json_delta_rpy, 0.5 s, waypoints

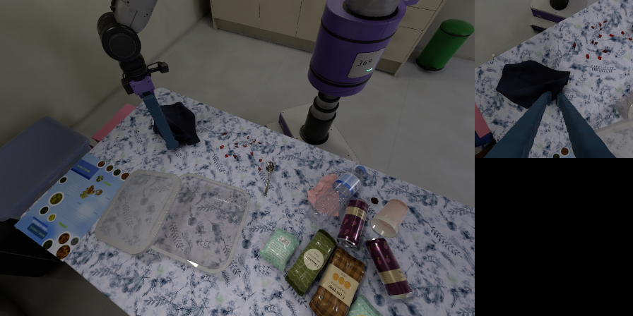R 200 -863 28, 0 -1 -100, 99 17 0, 16. Camera 794 -712 720, -52 10 -85, 27 96 -5

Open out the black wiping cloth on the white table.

{"arm": {"position": {"x": -9.0, "y": -2.3, "z": -1.2}, "rotation": {"roll": 0.1, "pitch": -0.4, "yaw": 0.0}, "grip": 0.07}}
